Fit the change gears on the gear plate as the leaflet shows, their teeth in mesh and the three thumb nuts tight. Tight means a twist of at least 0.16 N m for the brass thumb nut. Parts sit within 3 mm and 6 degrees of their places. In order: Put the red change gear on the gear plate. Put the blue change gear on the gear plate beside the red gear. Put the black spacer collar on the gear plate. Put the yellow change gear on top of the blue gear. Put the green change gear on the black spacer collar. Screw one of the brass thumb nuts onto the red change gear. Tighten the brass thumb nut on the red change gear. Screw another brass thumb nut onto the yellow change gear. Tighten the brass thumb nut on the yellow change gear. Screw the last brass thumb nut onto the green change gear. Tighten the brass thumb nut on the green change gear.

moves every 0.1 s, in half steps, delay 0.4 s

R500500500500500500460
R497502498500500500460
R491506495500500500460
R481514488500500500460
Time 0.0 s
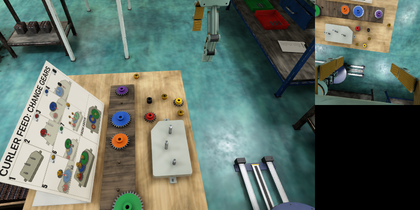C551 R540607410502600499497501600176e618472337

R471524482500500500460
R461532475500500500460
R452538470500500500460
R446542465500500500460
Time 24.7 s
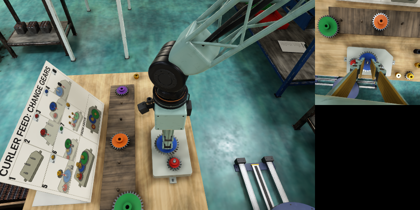C551 R508657340501600498503502600024e584486310

R501502498
R500500500
hold
hold
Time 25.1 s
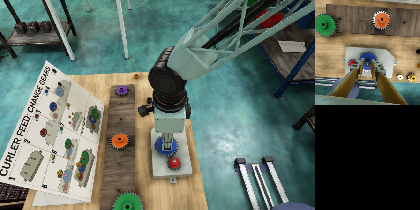C551 R508661340502600498503502600024e582488311

hold
hold
hold
hold
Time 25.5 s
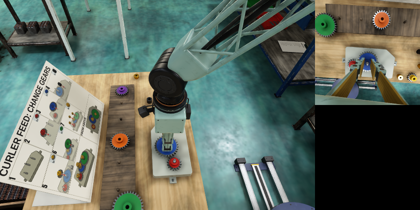C551 R508661340501600498503502600024e582488311

hold
R500498500
R500500500
R500502500500498500500
R500502500
R501502498
R501504498
R500508500
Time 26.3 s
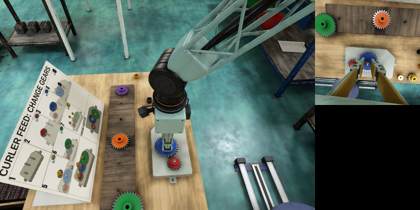C551 R508661340501600498503502600024e582489311

R500508500
R500504500
R500502500
hold
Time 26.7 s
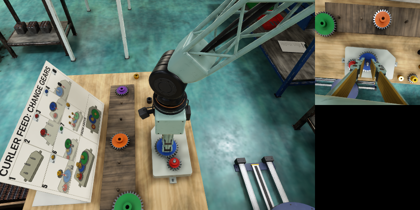C551 R508662340501600499502501600024e581489311

hold
hold
hold
hold
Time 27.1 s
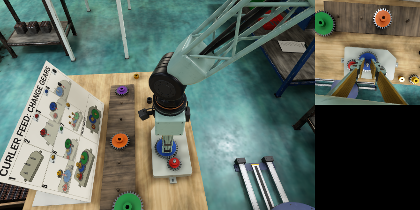C551 R508664340501600499502501600024e580490311

hold
hold
hold
hold
R501500498500500500515
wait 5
R500496500
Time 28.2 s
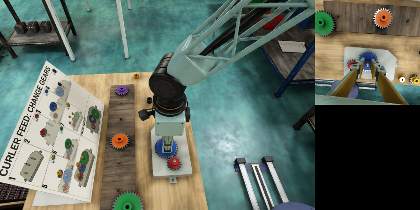C551 R508664340501600498502502600029e580490311

R500492500
R500484500
R500478500
R500470500
R499466502
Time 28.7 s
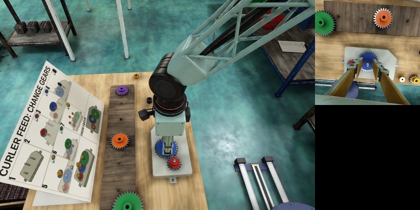C551 R508664340501600499502501600039e581490311

R499460502
R499456504
R496454515
R491458531
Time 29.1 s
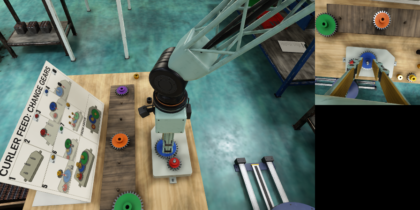C551 R508659340501600499502501600039e583487310

R486476547
R483490558
R479500565
R478502569
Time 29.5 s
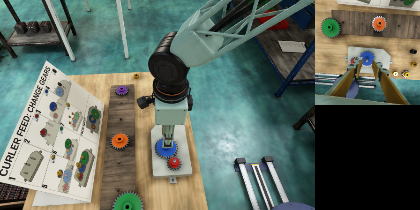C551 R508650341501600499502501600039e587483309

R479502572
R479502572
R479500572
R477500574
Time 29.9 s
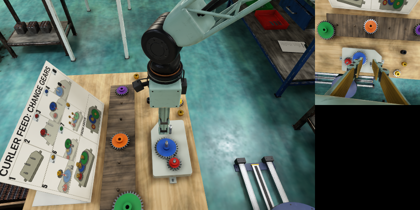C551 R504646353502600498502502600039e587486315

R478500577
R479502575
R477502574
R476502573
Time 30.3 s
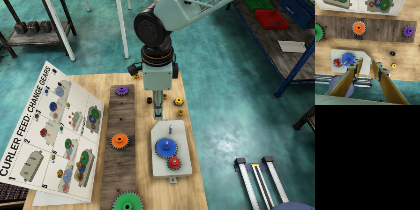C551 R500646368502600497502503600039e584493324

R477502571
R480506568
R483520558
R487536543
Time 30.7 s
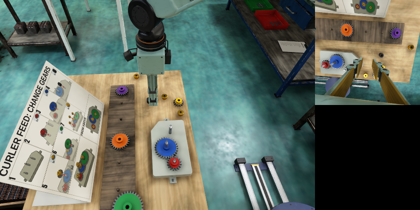C551 R495646385502600497502503600039e582501334

R493552525
R498556509
R501556498
R500550497
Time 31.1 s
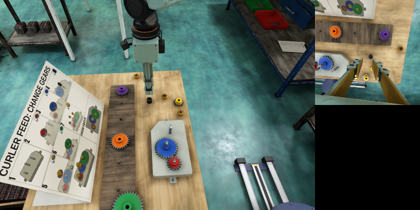C551 R491648399502600497502503600039e579512342

R500544500
R500538500
R501532498
R500524500
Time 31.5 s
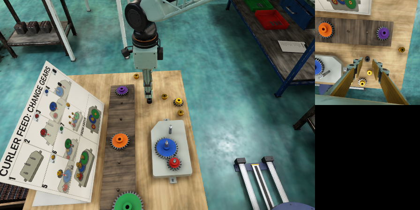C551 R490658403502600498502502600039e576519345

R500516500
R500510500
hold
hold
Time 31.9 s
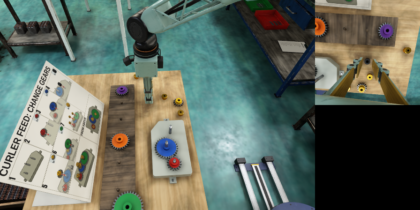C551 R490668402502600498502502600039e575523346

hold
hold
hold
hold
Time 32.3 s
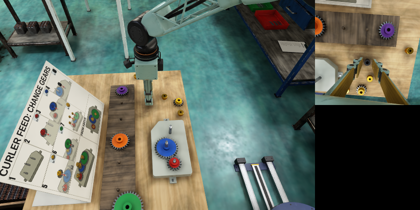C551 R490670402501600498502501600039e574524346

hold
R500502500500500500476
hold
hold
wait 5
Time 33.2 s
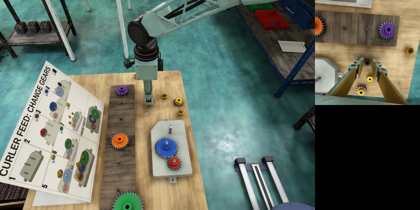C551 R490671402501600498502501600025e574524346

R500494500500500500490
R500490500
R500480500
R500472500
R501462498
R500456500
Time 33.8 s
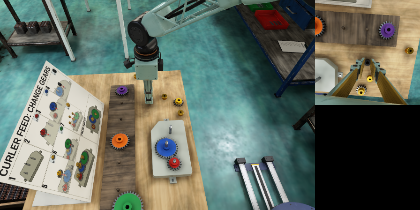C551 R490670402501600499502501600023e574524346

R500450500
R500444500
R500438500
R501438496
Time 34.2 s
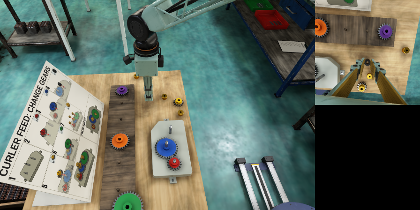C551 R490664402501600499502501600023e576520345

R510450477
R521464458
R530482442
R534494435
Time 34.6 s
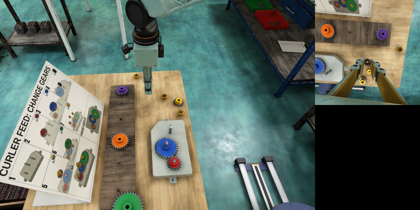C551 R490653402501600499502501600023e578514343

R533498432
R532500431
R535498433
R532500436
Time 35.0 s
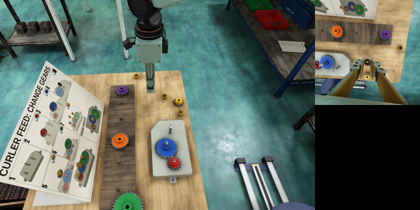C551 R494645394500600499502501600023e583504338

R531500438
R531498441
R529498444
R526498447
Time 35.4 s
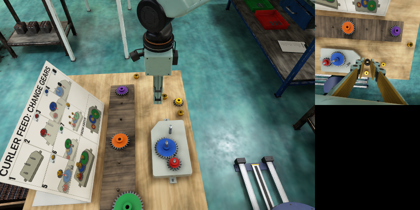C551 R500645381500600500502500600023e586493329

R523502455
R520504462
R515510471
R509518482
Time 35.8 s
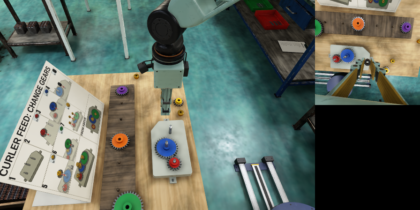C551 R507645368501600500502500600023e590486322

R503518492
R501514498
R501510498
R500508500
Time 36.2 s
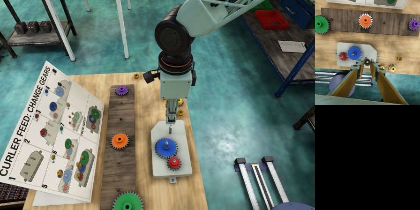C551 R512645358501600499502501600023e591482318

R500510500
R500512500
R500512500
R500510500
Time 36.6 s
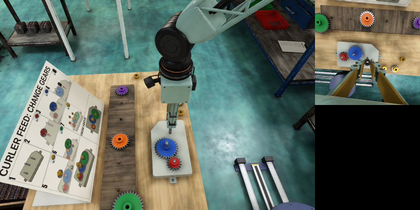C551 R512649357502600498502501600023e590484318

R500508500
R500506500
R500504500
hold
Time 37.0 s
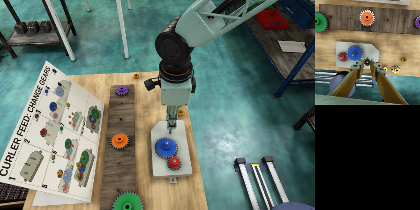C551 R512651357502600498502502600023e589485319

hold
hold
hold
hold
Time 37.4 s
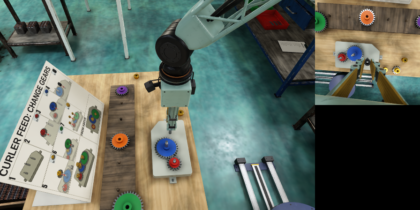C551 R513653357502600498502501600023e588486319

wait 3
R500502500
R500504500
R500506500
R500506500
R500506500
R500506500
R500506500
R500510500
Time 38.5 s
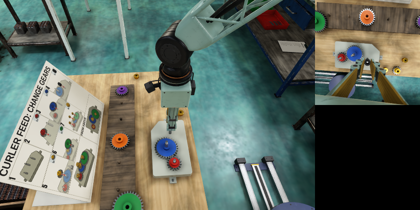C551 R512654357501600498502501600023e588486319

R500512500
R500514500
R500516500
R500518500
